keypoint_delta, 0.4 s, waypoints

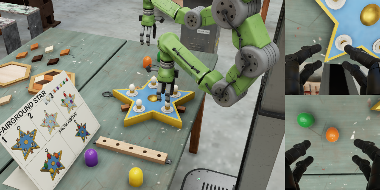R 35 765 1661, 0 100 0, -34 0 -94, 82, tips 18 -49 147, 18 49 147, -18 49 147, -18 -49 147. L 103 795 1146, 1 100 0, 29 -1 96, 42, tips 19 29 147, 18 -29 147, -18 -29 147, -18 29 147. Base. Camera 941, 0 57 82, 100 0 0

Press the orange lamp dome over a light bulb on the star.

R500500500501500504498500495t500500500i500501500m500501500r500499500 L443497455471501508529500487t500506500i500494500m500494500r500506500 B500500500
